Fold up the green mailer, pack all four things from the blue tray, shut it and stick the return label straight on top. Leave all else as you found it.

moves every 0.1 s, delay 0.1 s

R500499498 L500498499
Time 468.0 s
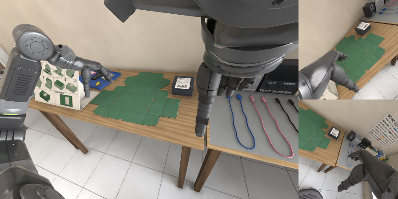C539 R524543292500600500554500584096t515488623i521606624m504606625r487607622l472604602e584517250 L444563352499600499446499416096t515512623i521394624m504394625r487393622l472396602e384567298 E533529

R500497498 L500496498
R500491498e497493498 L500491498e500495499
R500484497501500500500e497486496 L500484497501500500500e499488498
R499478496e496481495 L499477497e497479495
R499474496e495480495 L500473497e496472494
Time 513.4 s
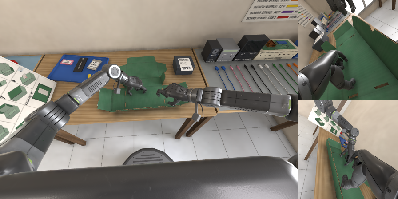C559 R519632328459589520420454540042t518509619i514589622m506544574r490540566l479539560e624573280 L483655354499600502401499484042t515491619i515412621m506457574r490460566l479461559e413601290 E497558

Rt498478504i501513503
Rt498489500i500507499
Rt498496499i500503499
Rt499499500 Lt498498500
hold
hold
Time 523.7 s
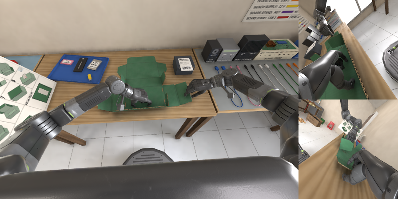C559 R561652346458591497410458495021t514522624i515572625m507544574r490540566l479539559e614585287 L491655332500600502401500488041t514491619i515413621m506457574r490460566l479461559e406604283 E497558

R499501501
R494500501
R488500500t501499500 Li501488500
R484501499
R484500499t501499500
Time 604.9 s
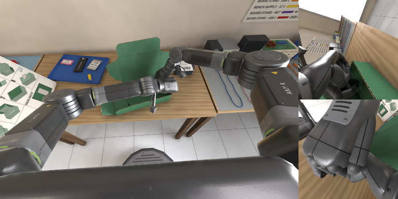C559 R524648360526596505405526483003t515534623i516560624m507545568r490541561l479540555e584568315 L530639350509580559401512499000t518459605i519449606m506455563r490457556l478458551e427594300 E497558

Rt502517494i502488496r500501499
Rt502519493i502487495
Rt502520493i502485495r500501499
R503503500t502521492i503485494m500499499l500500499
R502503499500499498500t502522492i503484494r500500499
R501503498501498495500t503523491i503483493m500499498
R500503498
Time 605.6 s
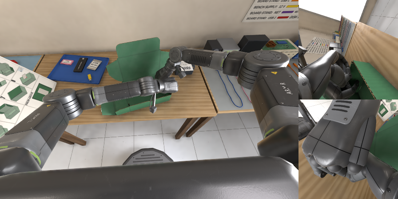C559 R524648360527596506406528482003t515535623i517560624m507545568r490542559l478540554e583567315 L530639350509581559401512499000t518459605i519449606m506455563r490457556l478458551e427594300 E497558

Rt503525490i503481492r500500499l500501499
hold
Rt503527488i503479491m500500499
R501503499499500499500
R501503499t503529487i504478490m500500498r499501499
Rt504529486i505477489l501500499
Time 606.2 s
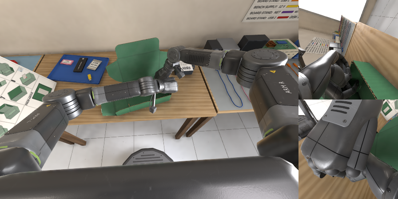C559 R524648360530595506407530481002t515535623i517559624m507545565r490542558l478541553e583567315 L530639350509581559401512499000t518459605i519449606m506455563r490457556l478458551e427594300 E497558

Rt504530486i504475489r500501498
Rt503531485i503475488
Rt504532484i505474488m500500499l500501499
hold
R501503499500500500500t502517494i502486495
R500502499500500501500t500499500i499500500m500500501l500499501 L497513501
R500501499499500501500i500501500m500500501 L497514501
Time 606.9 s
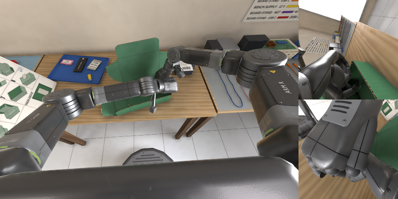C559 R524648360529595507406530481003t515535623i516560624m507545563r490543556l478542551e583567315 L530639350509581559401512499000t518459605i519449606m506455563r490457556l478458551e427594300 E497558

R500501499499500502500t500499500i500502500e501499500 L496515501
Rt500499500i500502500 Lt503483489
R500500500i500502500
Rt501499499
Ri500499500
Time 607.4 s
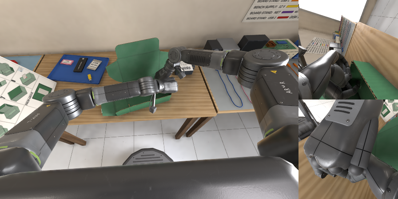C559 R524648359527596506406528481008t515531623i516562624m507546564r490543556l478541552e584567315 L530639350509580559401512499000t518459605i519449606m506455563r490457556l478458551e427594300 E497558

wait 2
R500500501500500499500t500499501i499502501m499498510r500497510l501498508
R501501502500500498500t500501501i500499501
R501501502500500498500
R502502502500500498500t500503500i500496500
Rt500499500i500496500 L496514500
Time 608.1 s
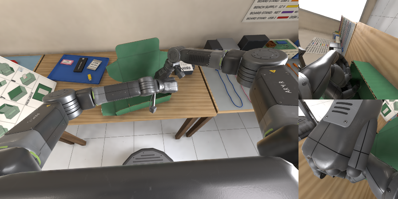C559 R524648360529596506406530481007t515531624i516561625m506543574r490540564l479539560e583566316 L530639350509580559401512499000t518459605i519449606m506455563r490457556l478458551e427594300 E497558

Ri500496500 L496512500
R502502501t501506499i501494498r500500501 L496511500
Rt502520494i503482493m500500498r500501498l500500498 L496510500
Rt503531487i505472485m500500497r500500497l501500497 L496508500
Rt503532485i506470483r500500497 L496507500
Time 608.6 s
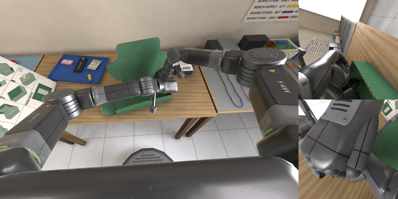C559 R524648360529595506407530480003t515533624i516558625m506544573r490541565l479539559e582567315 L530639350509581558401512499000t518459605i519449606m506455563r490457556l478458551e427594300 E497558

Rt504532485i506470483m500500497r500500497l501501497 L497507500500499501500
Ri505471484m500500497
Rm500500497r500500497l500500498
Rm500500497l500500498
Rm500500497r500500497l500500498
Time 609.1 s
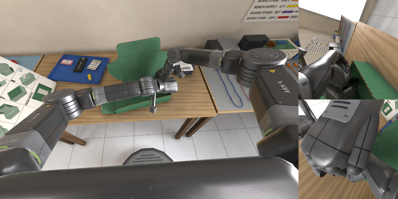C559 R525648360529595506407530480001t516534623i517556624m506544568r490541560l479540555e582567315 L530639350509581559401512499000t518459605i519449606m506455563r490457556l478458551e427594300 E497558

hold
Rm500500497r500501497l500501498
Rt502525490i504477489
Rt502521493i503481492m500500497
Rt501517494i502484494m500501498r499501499l500501499
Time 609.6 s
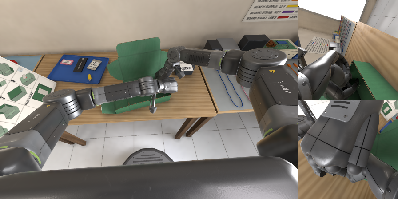C559 R525648360529595506406530481002t516534623i517556624m506544564r490542557l479541552e582567315 L530639350509581559401512499000t518459605i519449606m506455563r490457556l478458551e427594300 E497558

Rt501515495i502486495
Rt501514496i502488496
Rt501512496i502489496
hold
Rt501511497i501490497
Rt501510497i501491497 L497509500
L497512500
L497514500
L497515500
